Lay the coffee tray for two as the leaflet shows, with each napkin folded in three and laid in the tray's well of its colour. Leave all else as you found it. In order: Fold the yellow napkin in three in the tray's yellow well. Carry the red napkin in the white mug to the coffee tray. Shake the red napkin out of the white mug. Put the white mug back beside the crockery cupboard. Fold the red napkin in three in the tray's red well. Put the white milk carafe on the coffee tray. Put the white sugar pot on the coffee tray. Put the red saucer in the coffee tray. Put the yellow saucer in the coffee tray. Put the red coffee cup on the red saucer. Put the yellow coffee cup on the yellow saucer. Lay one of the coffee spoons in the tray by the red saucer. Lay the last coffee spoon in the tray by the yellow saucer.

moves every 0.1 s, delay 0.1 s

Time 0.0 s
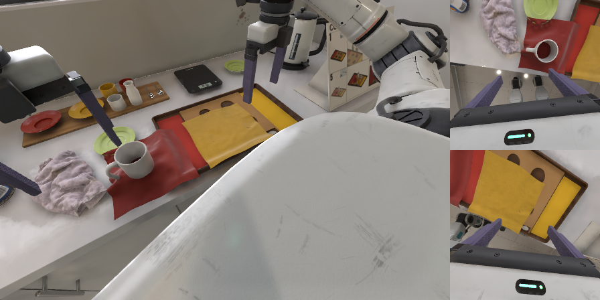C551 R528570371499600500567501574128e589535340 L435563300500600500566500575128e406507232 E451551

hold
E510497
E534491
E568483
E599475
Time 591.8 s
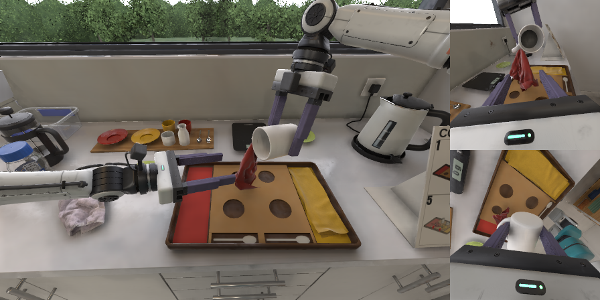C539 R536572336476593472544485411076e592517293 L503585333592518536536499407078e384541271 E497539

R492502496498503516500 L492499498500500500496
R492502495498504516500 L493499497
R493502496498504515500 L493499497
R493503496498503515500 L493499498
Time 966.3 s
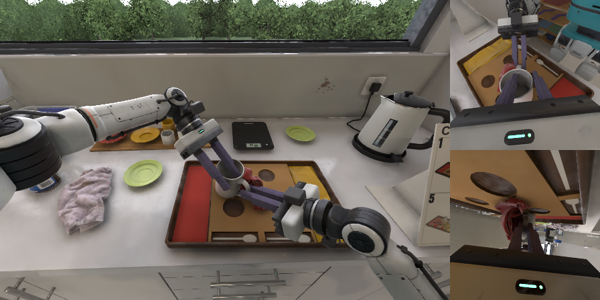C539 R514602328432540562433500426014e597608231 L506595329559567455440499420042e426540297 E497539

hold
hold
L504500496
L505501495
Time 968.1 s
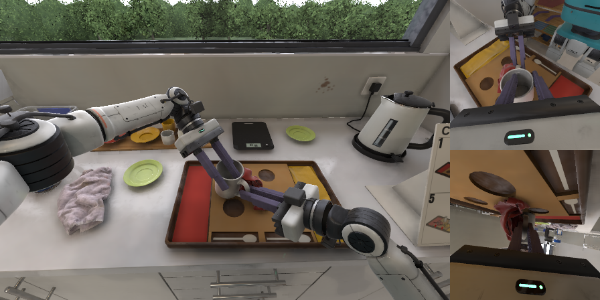C539 R513602328432540561433500426014e597608231 L506595329557566451436499424043e431541298 E497539

L499500494499505500500
L499500494499505500500
hold
hold
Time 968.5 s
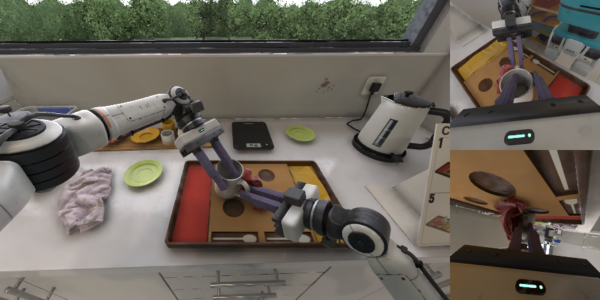C539 R513602328432540561433501425014e597608231 L505594328555565448432498427043e433542298 E497539

hold
hold
L501500496499503500500
L501500496499505500500
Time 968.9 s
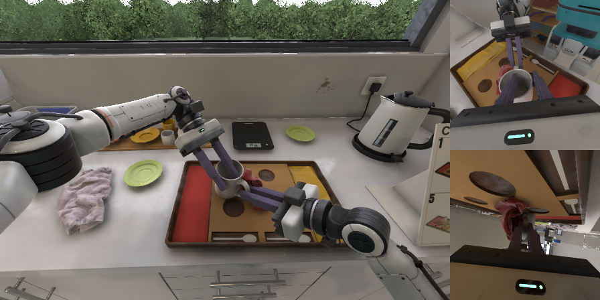C539 R513602328432540561433501425014e598608231 L505594328554565447431498427043e434542298 E497539

L501500496498505499500
L501500496498505499500
hold
hold
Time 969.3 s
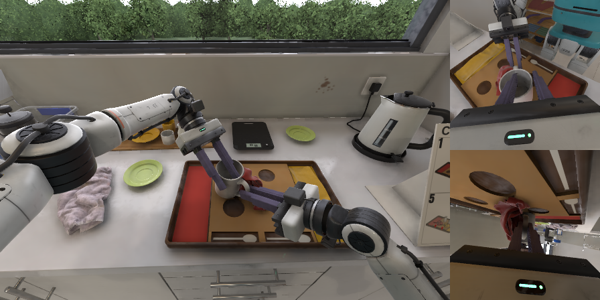C539 R513602328432540561433501426014e598608231 L505594328552564444428498430042e439543298 E497539

hold
L501499495499502499500
L502498495498503499500
L502498495497503498500
L503498495
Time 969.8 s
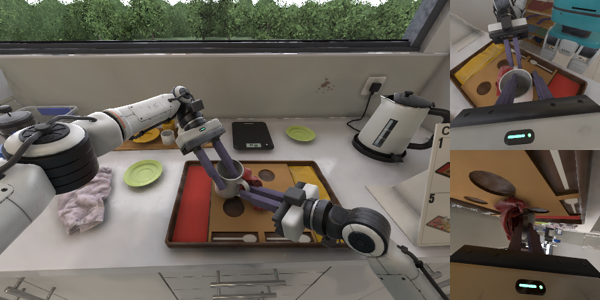C539 R513601328432539562433501426014e598608231 L504594328552563443428498431042e441544298 E497539

hold
L503498495
hold
hold
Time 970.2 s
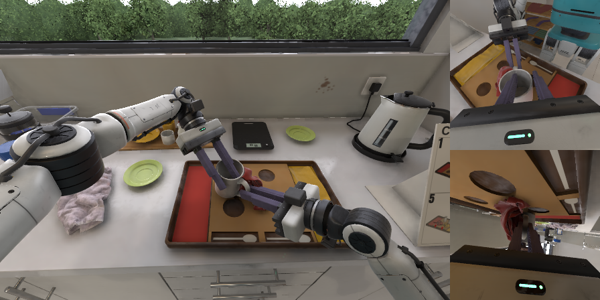C539 R514601328432539562433501426014e598608231 L505594328553562442428497431042e441544298 E497539

L502498495498503498500
L502497495497503498500
L502497496497503498500
L502497496498503497500
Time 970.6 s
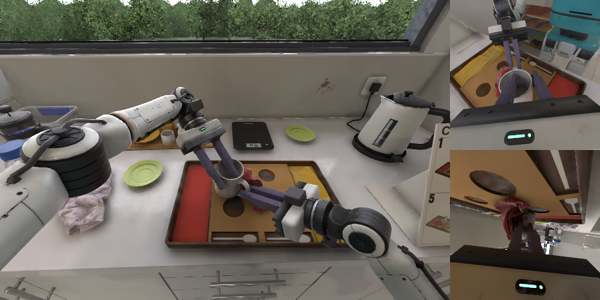C539 R514601328432539562433501426014e598608231 L504593328553560440427497432042e446545298 E497539

hold
hold
hold
L503497496498502498500e520502497
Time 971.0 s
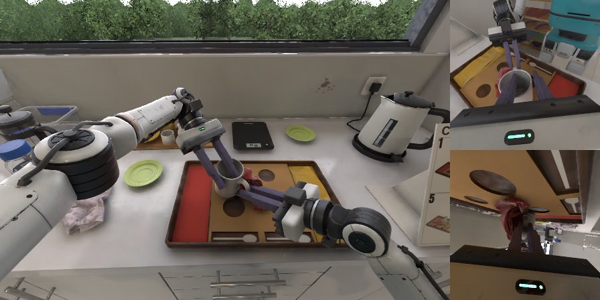C539 R514601328432539562433501426014e598608231 L504593328553560440426497433042e447545298 E497539

L503496495e531505495
L503497494498502498500e521504496
Le507503499
hold
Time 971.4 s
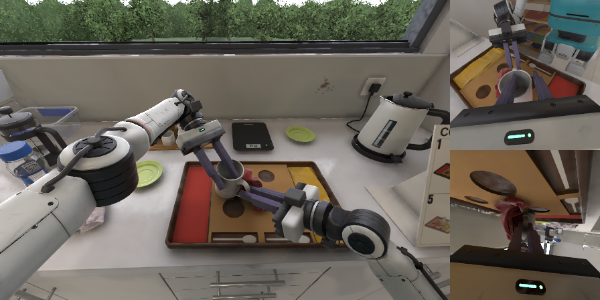C539 R515604327431539561434500425014e599610230 L505596327554558438426497433042e456549295 E497539

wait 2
L503497495499502498500
L503496494
L503496493498503498500
L504497492497503498500
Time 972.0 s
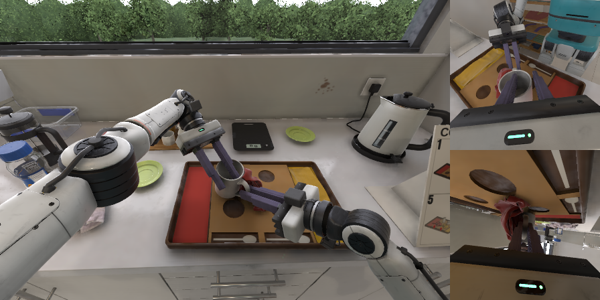C539 R515604327431538561434501425014e599610229 L505595326554557438426497433042e457550295 E497539

L503496493
L503497493498502497500
L503497494
hold
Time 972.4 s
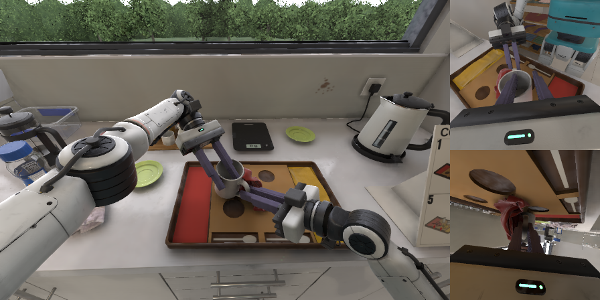C539 R515604326431539561434501425014e600610229 L505595326554556437426497433043e456550295 E497539

hold
Le497500501
hold
hold
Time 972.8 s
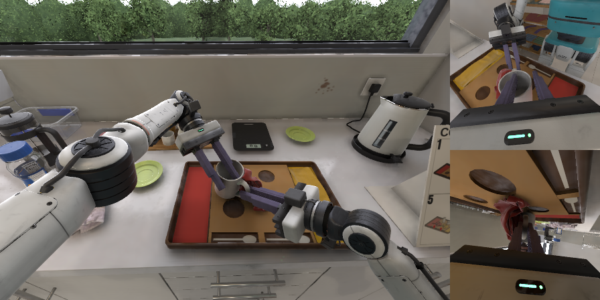C539 R515604326431538561434501425014e600610229 L505595326554556437426497433043e455550295 E497539

hold
R500502504499500500500e496503503 L504498495499501498500e485499502
R501502504499498499500e495503505 L504497494499500498500e467498504
R501502505499496499500e498501508 L504497494499497499500e461498503
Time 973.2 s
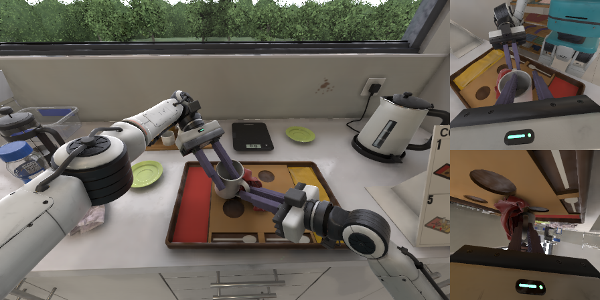C539 R515604327430539560435500424014e599610230 L505595326555556438427497432042e447549296 E497539

R501502506500494500500e503498512 L505496494499495498500e461498501
R502502506499493500500e507495515 L506497494498493498500
R503502506499492499500 L506497494498493498500
R503501507500492499500 L507496495499493498500
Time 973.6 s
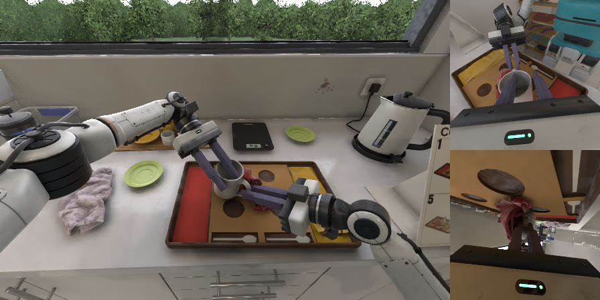C539 R516604328423538551444500417014e603607235 L506595326562556445435497424043e431548296 E497539

R502501507499493499500 L507496495499493498500
R502501507499493499500 L506496495499493498500
R502501507499493500500 L506496495499493498500
R502501507499493500500 L506496495499494499500
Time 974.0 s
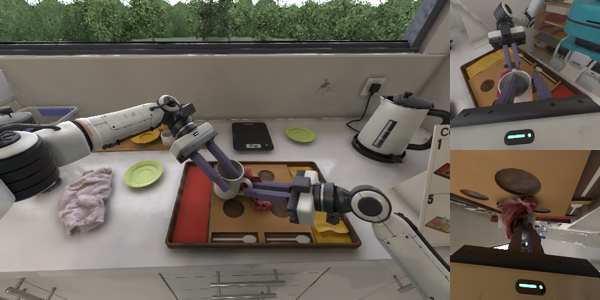C539 R517604329417539540457501410014e606604241 L508594326569556454446497416043e420547294 E497539

R501501506500493499500 L506497496499494499500
R500500505500495500500 L505497496499496499500
R499500503499498500500 L504498496499498499500
hold
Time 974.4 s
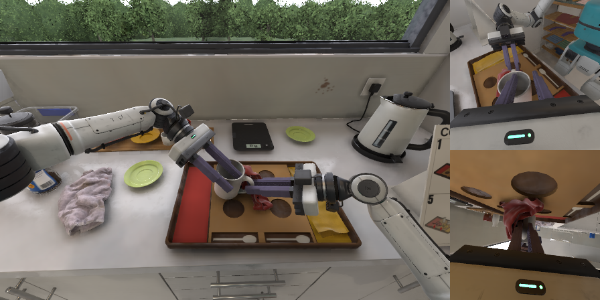C539 R518603331413538531466500406014e605603246 L509594326573555461455497411043e415547292 E497539

hold
hold
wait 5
L503499497500501500500
L502499498501500500500
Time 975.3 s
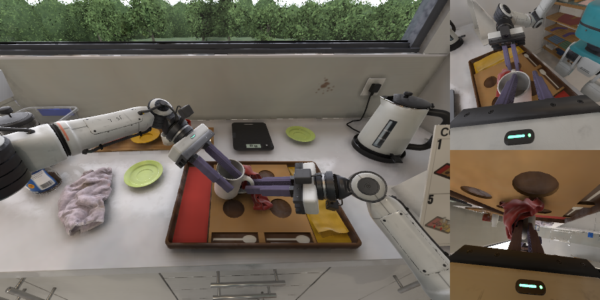C539 R518603331413539531466500406014e606603246 L509594326574555461456496410042e415547292 E497539

L500499501502499502500
R499500502 L498499503503499503500
R499500501500500500500 L498501504504499505500
L498504504504499506500
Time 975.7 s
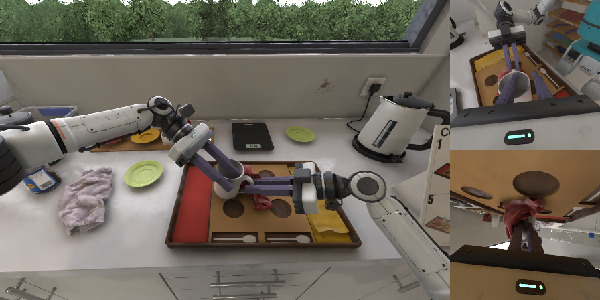C539 R518604331414540531466500406014e605603247 L509594327572560465458498409042e414544292 E497539

R500499500 L500504502503499505500
L501502502502499504500
L500501501501500502500
L500501500
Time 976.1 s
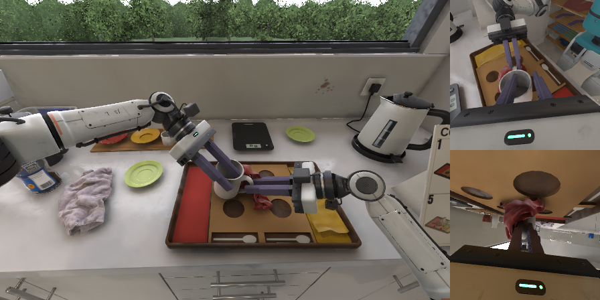C539 R517604331414540531466500406014e605603247 L509595328568566468459499409042e415541292 E497539

hold
hold
L502500499
L503500498499500499500
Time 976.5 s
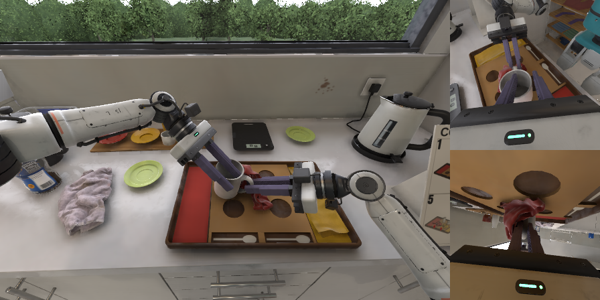C539 R517604331414540531466500406014e605603247 L509595328568566468459499409042e415542292 E497539

hold
hold
L503500498
L504500497
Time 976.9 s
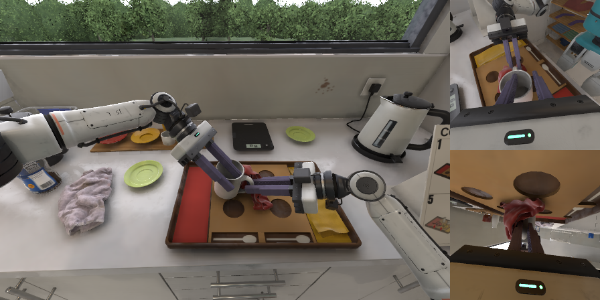C539 R518604331414540531466500406014e605603247 L509595328569565468459498409042e415542292 E497539

L504501497500501499500
hold
L502500498
hold
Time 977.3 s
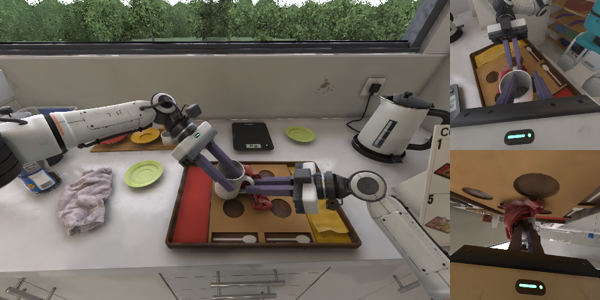C539 R518604331414540531466500406014e606603247 L509596328569565468459499409042e415542292 E497539

hold
L503500498
L504500497499501498500
L505500496
L505500496498501498500
L505500496499501498500
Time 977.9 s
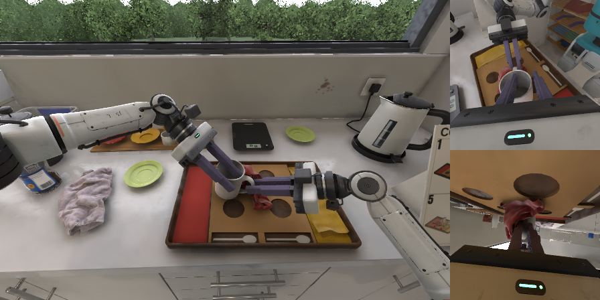C539 R518604331414540531466500406014e606603246 L510595328570563468459498409042e415543292 E497539

hold
hold
L505499496499501498500
L505499496498501497500
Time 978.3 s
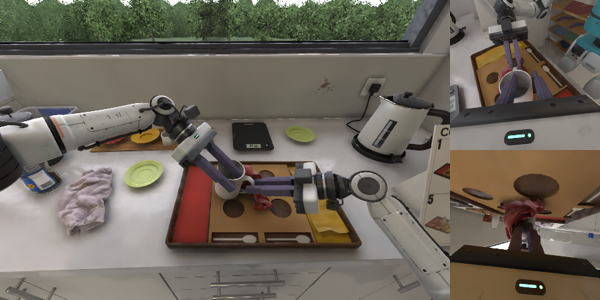C539 R518604331414539531466500406014e606603246 L510596328571562468460499408042e414544292 E497539

L505498496
L505498496499502498500
L505498496499502498500
hold
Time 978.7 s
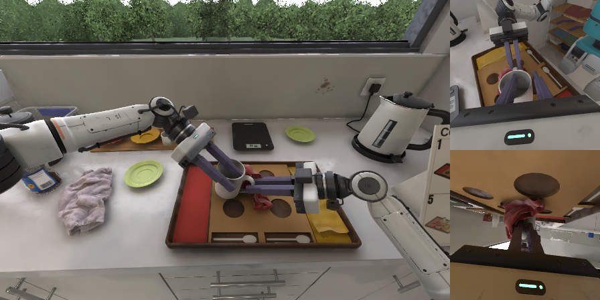C539 R518603331413539531466500406014e606603246 L510595328573560467460498408042e414545292 E497539

hold
L505498496499502498500
L505497496499502497500
L505496495499501497500
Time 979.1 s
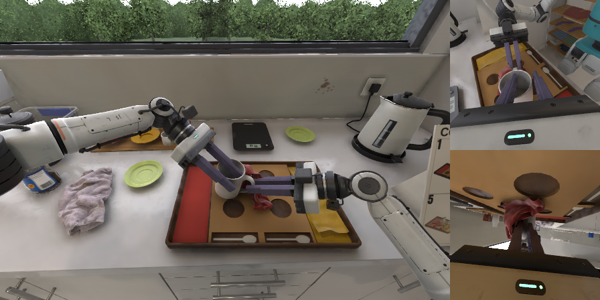C539 R518603331413539531466500406014e606603246 L510595328573559466459498409042e414545292 E497539

L505496495499501497500
L505496496499502497500
hold
L505497496
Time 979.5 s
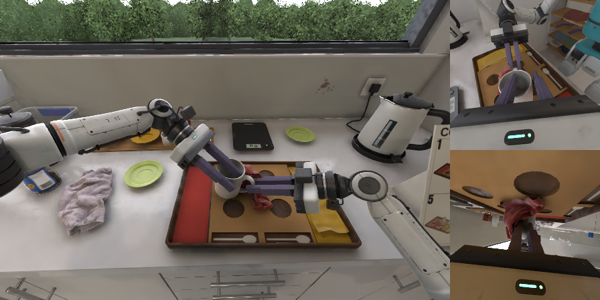C539 R518603331413539531466500406014e606603246 L510595328574558466460498408042e414546292 E497539

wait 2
L505496496499502497500
L505495496
L505495496499502496500
L505494496498502496500
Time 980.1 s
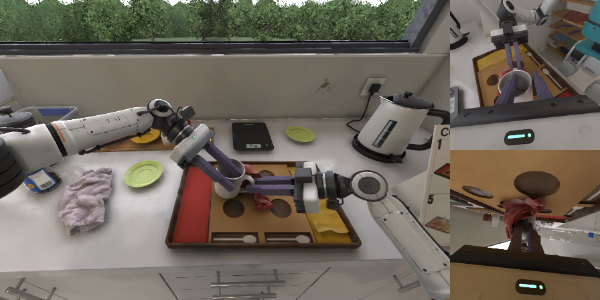C539 R518603331413539531466500406014e606603246 L510594327575556466460498409042e414546292 E497539

L505495496499501496500
L505496496
hold
hold
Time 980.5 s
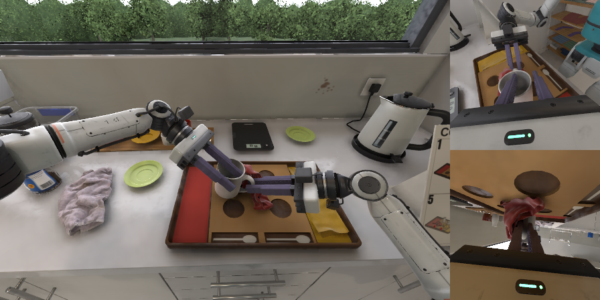C539 R518603331413539531467500406014e606603247 L510594327576555466460498408042e413547291 E497539

L505495496499502497500
L505495496498502496500
L505494496498501495500
L505494496499501495500
hold
